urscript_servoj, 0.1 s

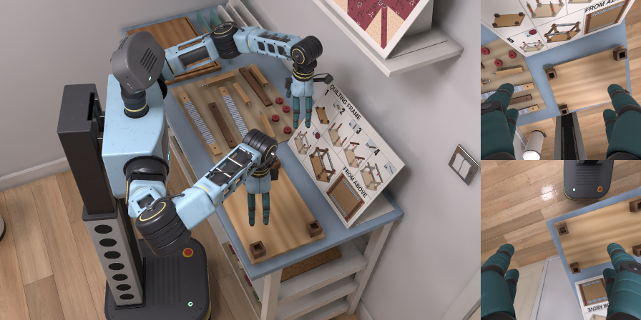R joints -12 125 35 122 129 -87 -44, 361 -256 1137, 0 1 -100, 0 100 1, 112, tips 19 -66 131, 19 66 131, -19 66 131, -19 -66 131. L joints 107 13 -80 62 -81 110 -38, 531 57 1164, 0 1 -100, 0 -100 -1, 112, tips 19 66 131, 19 -66 131, -19 -66 131, -19 66 131. Torso joints 705. Base. Camera 218 -1052 2259, 8 64 -76, 99 -11 1
servoj([-0.2065, 2.1844, 0.6194, 2.1260, 2.2593, -1.5253, -0.7740]) # right
rq_move(0) # right
set_thumb([0.019, -0.066, 0.131]) # right
set_index([0.019, 0.066, 0.131]) # right
set_middle([-0.019, 0.066, 0.131]) # right
set_ring([-0.019, -0.066, 0.131]) # right
servoj([1.8696, 0.2310, -1.3944, 1.0867, -1.4171, 1.9182, -0.6624]) # left
rq_move(0) # left
set_thumb([0.019, 0.066, 0.131]) # left
set_index([0.019, -0.066, 0.131]) # left
set_middle([-0.019, -0.066, 0.131]) # left
set_ring([-0.019, 0.066, 0.131]) # left
set_torso([0.705])
set_base([0.000, 0.000, 0.0000])

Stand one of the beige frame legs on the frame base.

servoj([-0.2070, 2.1779, 0.6134, 2.1231, 2.2535, -1.5278, -0.7805]) # right
servoj([1.8699, 0.2200, -1.3959, 1.0733, -1.4186, 1.9171, -0.6647]) # left
set_base([0.000, 0.001, 0.0021])
